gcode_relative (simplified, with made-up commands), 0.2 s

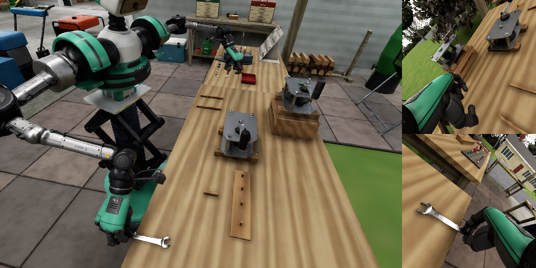R 427 -522 858, 0 0 -100, 21 -98 0, 7, tips 14 35 124, 24 57 126, 5 58 125, -10 41 57, -22 42 51. L 445 375 1023, 0 0 -100, -94 34 0, 21, tips 17 -22 107, 17 -72 108, 6 -44 74, -10 -40 66, -22 -39 59. Base. Camera 707 -695 1447, -29 73 -62, 91 41 5

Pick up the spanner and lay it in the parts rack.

T1 G91 G1 X0.0 Y0.0 Z0.0 A0.0 B0.0 C0.0 S0.0
T1 M100 (ring) 0.1 1.6 -1.1
T2 G91 G1 X0.0 Y0.0 Z0.0 A0.0 B0.0 C0.0 S20.7
